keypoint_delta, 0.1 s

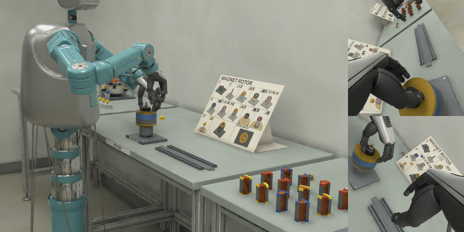R -63 337 1972, 0 100 0, 62 0 78, 29, tips 15 16 124, 15 77 126, 7 43 74. L -107 406 2165, -1 100 -1, -81 0 58, 44, tips 27 -20 124, 21 -78 125, 4 -79 125. Base. Camera 551, 0 20 98, 100 -1 0

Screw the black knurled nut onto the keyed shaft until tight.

R501500501496500495502500502t499500500i500500500m499501499 L503501504489500509510501494t491513500i500500500m500501500 B500500500
